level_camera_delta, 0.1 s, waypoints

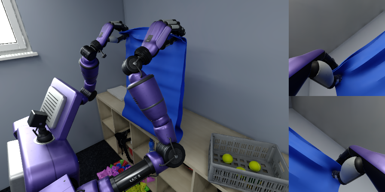R 163 107 977, 76 17 62, 13 -99 11, 5, tips 29 70 215, 37 102 219, 7 100 218, -22 98 212, -49 101 191. L -144 108 1357, 76 15 63, -12 99 -9, 6, tips 28 -70 215, 36 -102 218, 7 -102 218, -22 -100 213, -48 -103 191. Camera 1757, -2 43 90, 100 4 0

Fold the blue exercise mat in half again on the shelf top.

R500498499502500498495t500518493i499486495m500495498r500500500l500501500 L498497500501500498494t500482493i499510496m501504498
